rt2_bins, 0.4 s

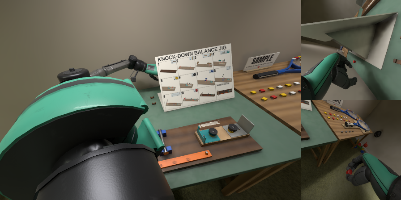R 435 -158 153, 0 0 -100, 98 18 0, 10, tips 15 33 124, 24 57 126, 6 60 125, -10 41 61, -21 40 55. L 388 675 87, 50 24 -83, -68 70 -21, 20, tips 15 -22 124, 15 -71 125, 6 -44 74, -10 -40 66, -21 -39 60. Base. Head 66 36. Camera 95 80 447, 25 74 -63, 91 -41 -12

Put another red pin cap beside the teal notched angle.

0 128 128 128 128 128 128 255 128 128 128 128 128 128 128 128 128 128 128 128 128 128 128 151 123 128 128 128 130 200 128 128 128 128 128 128 128 128 128 128 128 128 128 128 128 128 128 128 128 128
